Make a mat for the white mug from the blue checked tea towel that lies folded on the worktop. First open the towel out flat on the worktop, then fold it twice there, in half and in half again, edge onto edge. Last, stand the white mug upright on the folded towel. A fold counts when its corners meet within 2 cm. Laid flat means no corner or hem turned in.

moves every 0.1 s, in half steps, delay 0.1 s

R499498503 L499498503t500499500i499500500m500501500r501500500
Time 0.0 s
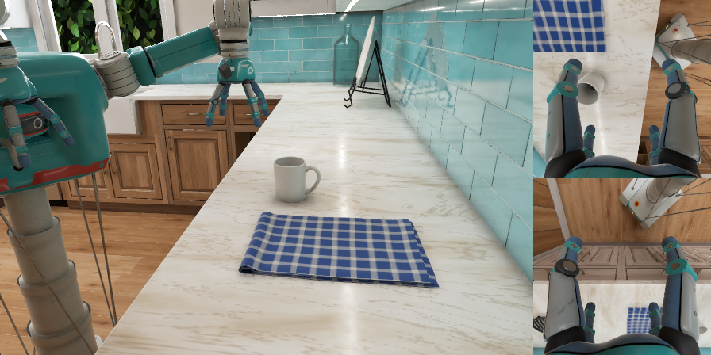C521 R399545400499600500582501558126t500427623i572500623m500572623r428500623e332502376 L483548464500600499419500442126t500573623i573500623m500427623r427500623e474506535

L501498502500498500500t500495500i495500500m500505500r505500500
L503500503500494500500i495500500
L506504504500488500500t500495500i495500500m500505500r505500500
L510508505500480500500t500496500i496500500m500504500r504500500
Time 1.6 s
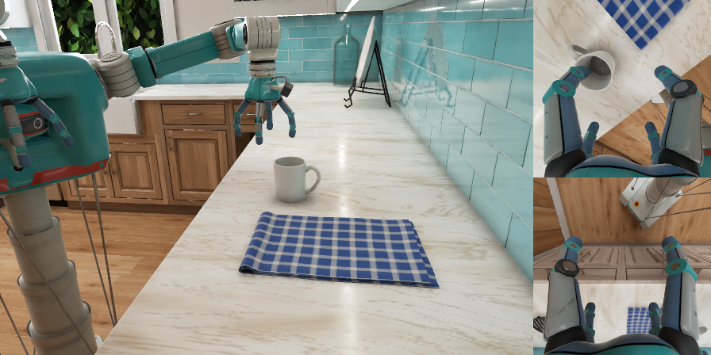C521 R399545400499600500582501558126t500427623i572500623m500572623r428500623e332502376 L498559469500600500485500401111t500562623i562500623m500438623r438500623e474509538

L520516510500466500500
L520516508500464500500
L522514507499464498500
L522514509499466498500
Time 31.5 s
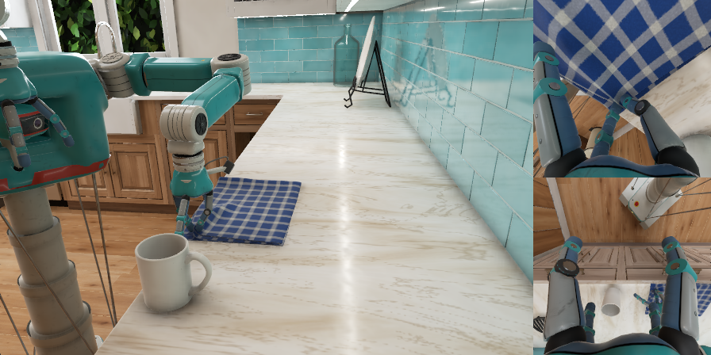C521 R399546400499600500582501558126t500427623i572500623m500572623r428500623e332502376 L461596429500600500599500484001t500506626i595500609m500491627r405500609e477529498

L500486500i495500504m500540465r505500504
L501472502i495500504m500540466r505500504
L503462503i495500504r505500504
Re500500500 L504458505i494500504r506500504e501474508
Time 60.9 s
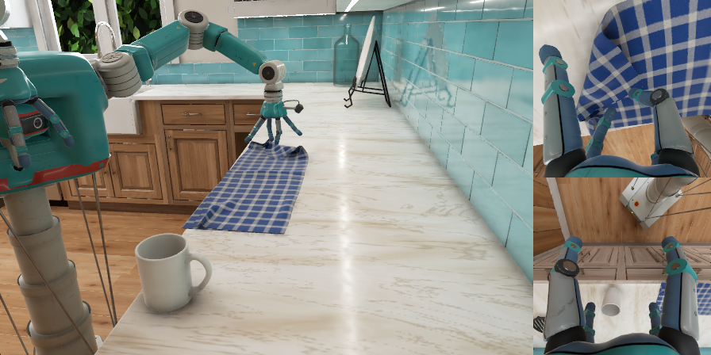C521 R399546400499600500582501558126t500427623i572500623m500572623r428500623e332502376 L504588559500600500531500405028t500521623i592500612m500479623r408500612e442502578

L494500502500528500500
L496498501500520500500
L497498499500514500500
L498498501500508500500
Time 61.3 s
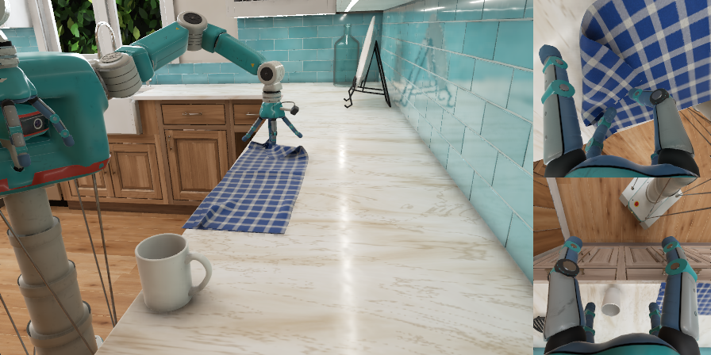C521 R399545400499600500582501558126t500427623i572500623m500572623r428500623e332502376 L503588559500600500512500401028t500521623i592500612m500479623r408500612e441503579

L498498501500504500500
hold
hold
L499520498500496500500
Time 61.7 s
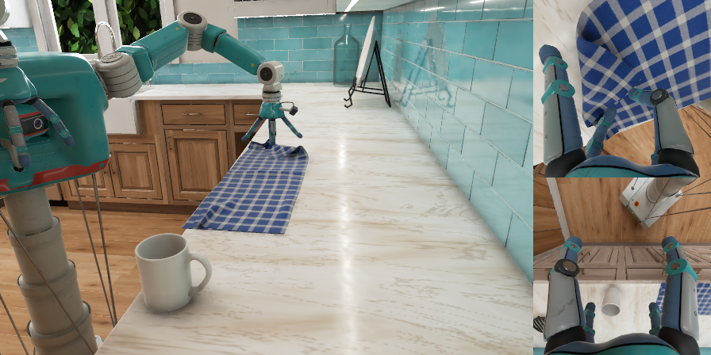C521 R399545400499600500582501558126t500427623i572500623m500572623r428500623e332502376 L502588559500600500509500400028t500521623i592500612m500479623r408500612e441503579

L501540496500492500500
L501538497
L500526500
L498520501
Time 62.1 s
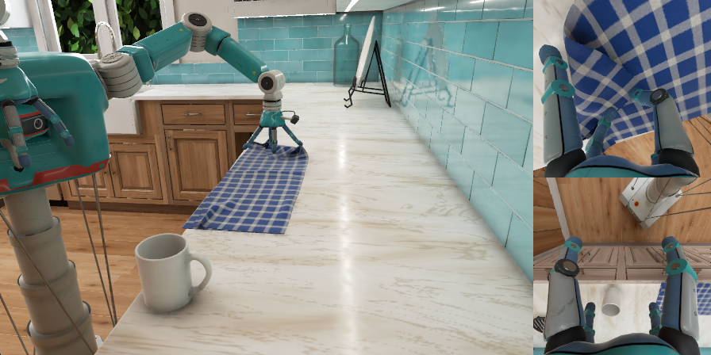C521 R399546400499600500582501558126t500427623i572500623m500572623r428500623e332502376 L503596558499600500513500401028t500521623i592500612m500479623r408500612e444504577

L498518501
L501510502
hold
hold
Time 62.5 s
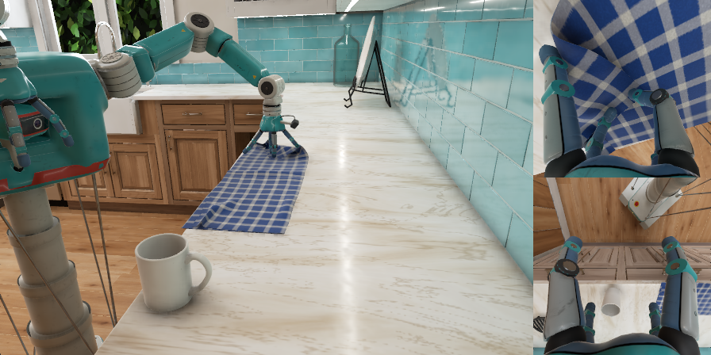C521 R399545400499600500582500558126t500427623i572500623m500572623r428500623e332502376 L503599558500600500513500401028t500521623i592500612m500480623r408500612e446504576

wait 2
L500506500m500499500
L500508500
L501508502500498500500
Lt500501500
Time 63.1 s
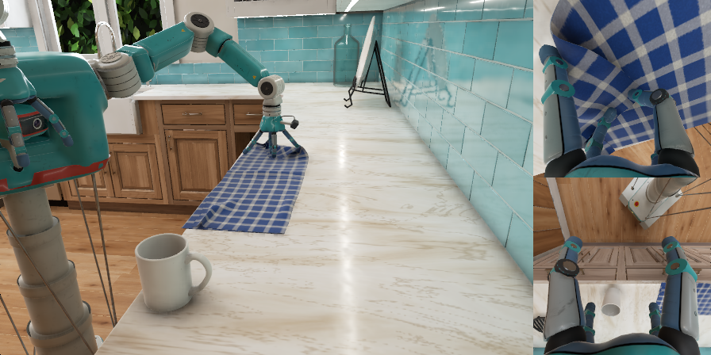C521 R399545400499600500582500558126t500427623i572500623m500572623r428500623e332502376 L503599557500600500513500401027t500520623i592500612m500479623r408500612e446504576

L499508503500500500500
hold
L501506502
L501504502t500496499i503500498m500505498r497500497
L501502502t500492497i501500500m500512495r499500499
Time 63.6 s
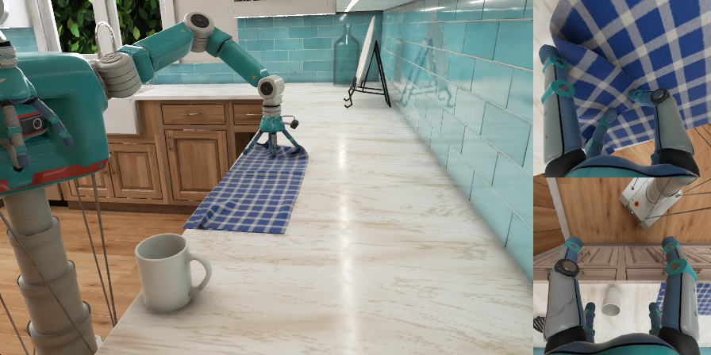C521 R399546400499600500582500558126t500427623i572500623m500572623r428500623e332502376 L503599558500600500513500401028t500520622i592500612m500479622r408500612e446504576

L499500503t500485493i498500501m500521489r501500501
Lt500481489i495500504m500526483r503500502
Lt500485491i495500504m500520487r504500503
L500498500t500489494i496500503m500515491r504500503
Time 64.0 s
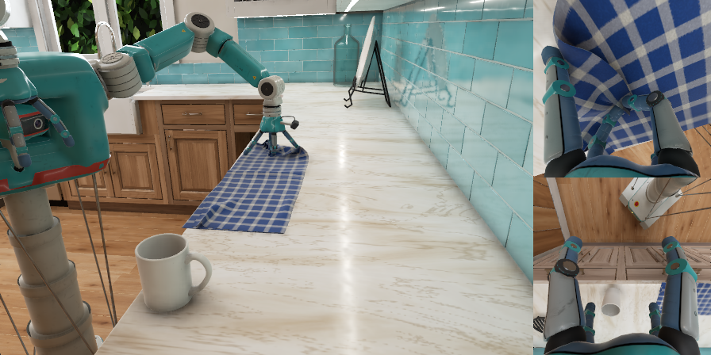C521 R399546400499600500582501558126t500427623i572500623m500572623r428500623e332502376 L503599558500600500513500401000t500508617i590500614m500495615r410500614e446504576

Lr505500503
Lt500488493m500515490r503500502
Lt500486492i498500501m500517489r502500501
Lt500485491m500517489r503500502
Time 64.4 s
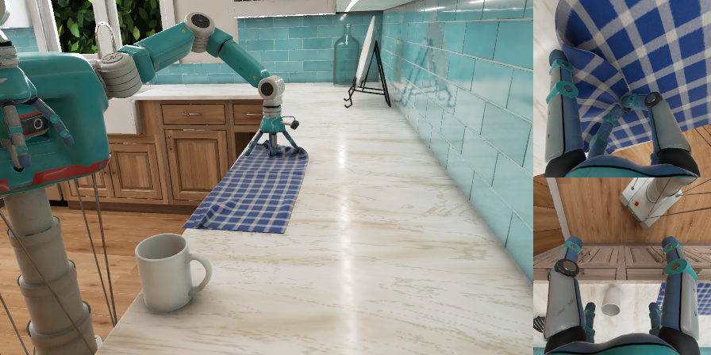C521 R399545400499600500582501558126t500427623i572500623m500572623r428500623e332502376 L503600558500600500513500401000t500508619i586500617m500496616r416500618e446504576

L500486500t500484490m500518488
L501470502t500483489i497500502m500519486r503500502e487502511
L506460506i496500502m500520486
L518452511t500482488r501500500
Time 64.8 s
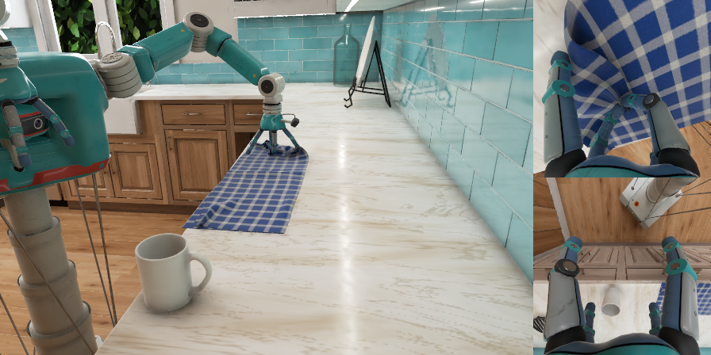C521 R399545400499600500582501558126t500427623i572500623m500572623r428500623e332502376 L503597558500600500513500401000t500508620i584500618m500496617r418500619e445504577

L526454514m500521485
L525460512i497500501m500521484
L518474509i497500502r502500501
L506488504t500482487i496500502r503500502
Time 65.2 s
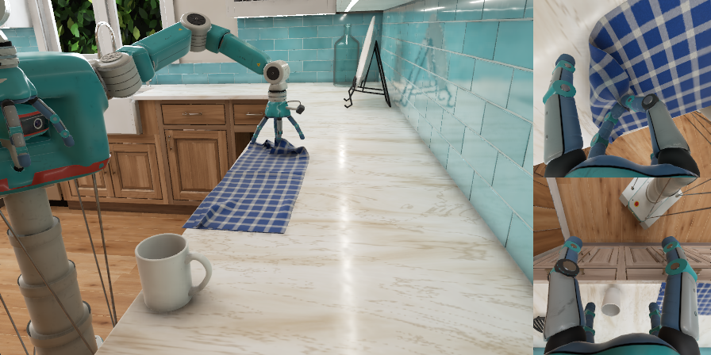C521 R399546400499600500582501558126t500427623i572500623m500572623r428500623e332502376 L508587560500600500513500401000t500508621i580500620m500496618r419500620e444504577

Lr504500502
Li499500500r502500501
Li499500500
Li499500500r501500500
L510498511
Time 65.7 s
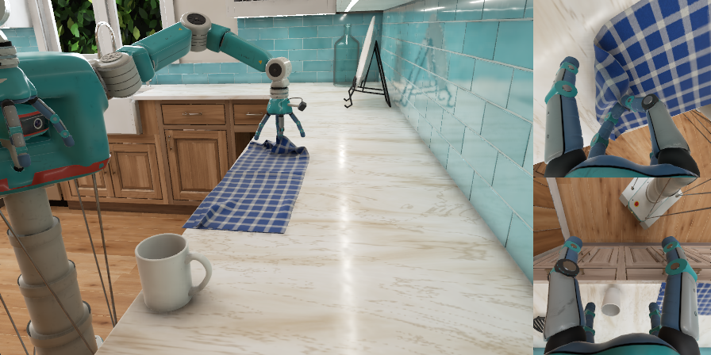C521 R399546400499600500582501558126t500427623i572500623m500572623r428500623e332502376 L509586561500600500513500401000t500507621i576500622m500496618r423500622e444504577

L527496524500498500500
L544498536500494500500r501500500
L556502546500492500500
L555508544500492500500
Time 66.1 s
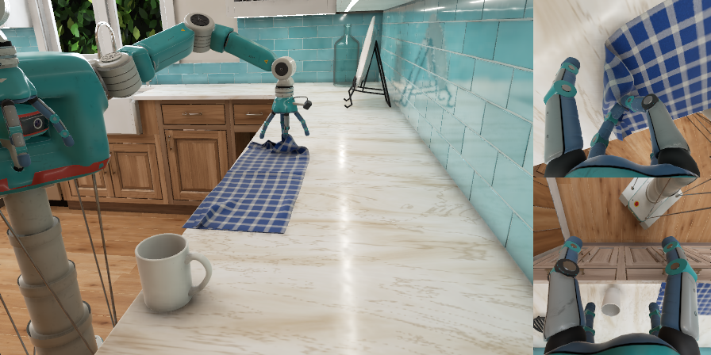C521 R399545400499600500582501558126t500427623i572500623m500572623r428500623e332502376 L514586565500600500515500401000t500507621i575500622m500496618r424500622e448505575

L545516538500492500500
L536522530499492498500
L531528528501492497500
L525528525502492499500
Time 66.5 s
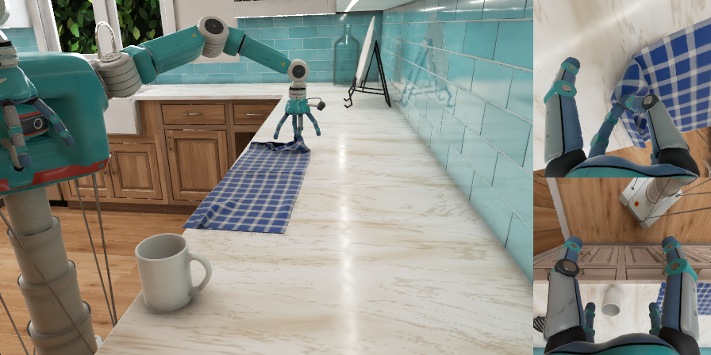C521 R399546400499600500582501558126t500427623i572500623m500572623r428500623e332502376 L525590574500600499521499402000t500507621i575500622m500496618r425500622e459508566

L524526521500492500500
L517518513
L506508506
hold
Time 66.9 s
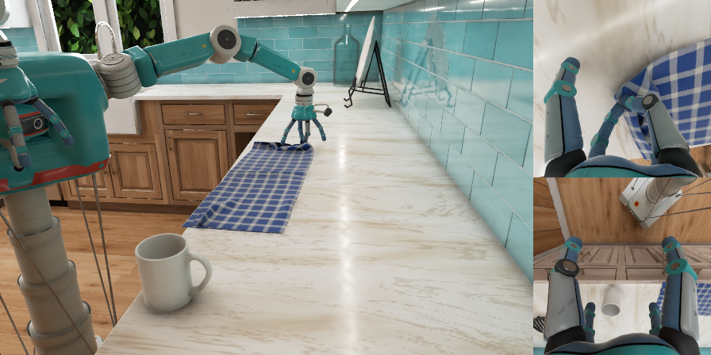C521 R399546400499600500582501558126t500427623i572500623m500572623r428500623e332502376 L530596578500600500526500404000t500507621i575500622m500496618r425500622e467514557

hold
Lm500521483
hold
hold
hold
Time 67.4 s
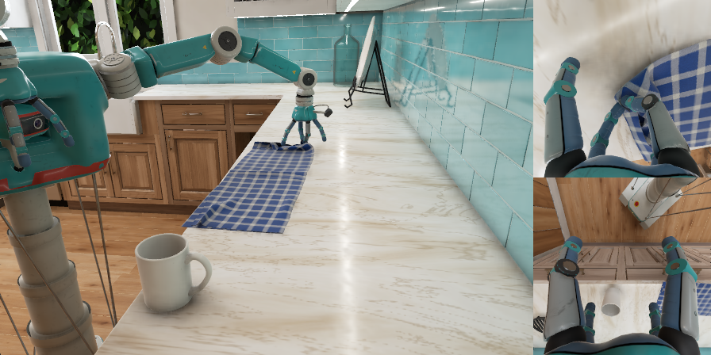C521 R399546400499600500582501558126t500427623i572500623m500572623r428500623e332502376 L530596578500600500526500404000t500507621i575500622m500496618r425500622e467514557

L499498498
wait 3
Lt500485489i503500499m500518486r497500499
Lt500496496i510500495m500505496r489500494
Lt500508501i518500489m500490503r487500493
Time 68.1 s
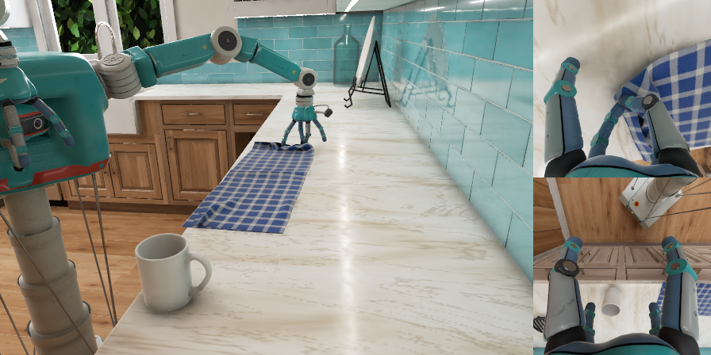C521 R399546400499600500582501558126t500427623i572500623m500572623r428500623e332502376 L530596578500600500526500404000t500507621i576500622m500496618r424500622e467514557

Lt500511502m500485505r485500491
Lt500511503i511500492m500483506r487500491
Lt500506502i507500495m500490503
Lm500497501
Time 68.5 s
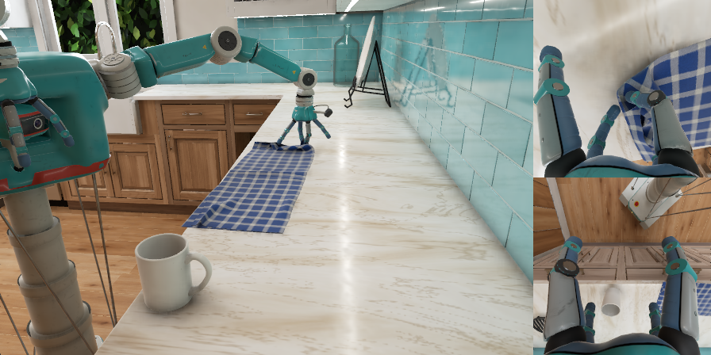C521 R399546400499600500582501558126t500427623i572500623m500572623r428500623e332502376 L530596578500600500526500404020t500517623i592500612m500484622r408500612e467514557

hold
L500502506t500499500
L504508511502498499500
L507510521503498497500i502500498e506518498
